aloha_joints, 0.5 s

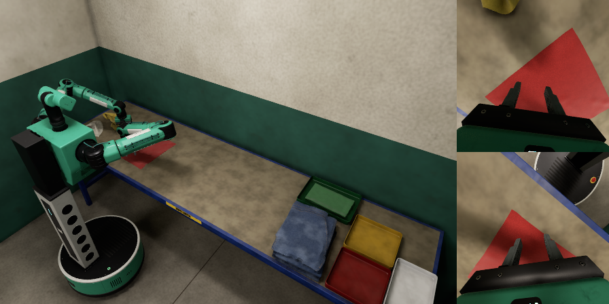R joints 95 26 -109 125 83 -74 53, 405 -58 97, 1 -1 -100, -73 69 -1, 47. L joints 101 38 -115 106 88 -68 -71, 575 170 108, 9 0 -100, 65 -75 5, 51. Torso joints 630. Base. Camera -594 -1562 1470, 64 44 -63, 57 -82 0
[1.760, 0.655, -2.010, 1.853, 1.541, -1.191, -1.238, 0.46, 1.651, 0.456, -1.906, 2.185, 1.444, -1.295, 0.924, 0.43, 0.630, 0.000, 0.000, 0.000]

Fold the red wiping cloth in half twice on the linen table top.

[1.656, 0.451, -1.962, 1.533, 1.613, -1.189, -1.662, 0.44, 1.581, 0.347, -1.890, 2.084, 1.416, -1.296, 1.290, 0.43, 0.633, 0.000, 0.000, 0.000]
